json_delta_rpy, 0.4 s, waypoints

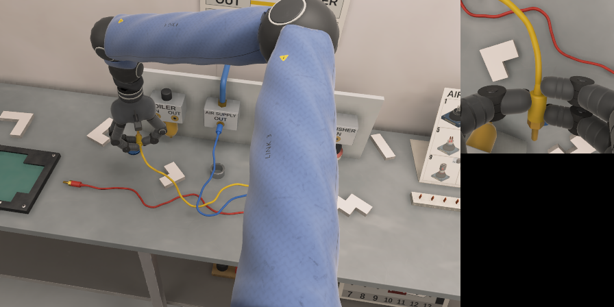R 800 145 1047, -1 1 -100, -40 92 1, 8, tips 0 -16 157, 15 12 159, -15 17 160. Base. Camera 77 -197 1883, 66 8 -75, 16 -99 3

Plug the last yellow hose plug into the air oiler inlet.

{"arm": {"position": {"x": 68.6, "y": -4.8, "z": -31.8}, "rotation": {"roll": -0.2, "pitch": -0.3, "yaw": -22.4}, "grip": 0.00, "thumb": {"thumb_x": 0.0, "thumb_y": 20.8, "thumb_z": -13.1}, "index": {"index_x": 0.0, "index_y": -17.9, "index_z": -10.3}, "middle": {"middle_x": 0.0, "middle_y": -19.0, "middle_z": -10.1}}, "base": {"forward": 0.0, "left": 0.2, "turn_left": 0.0}}
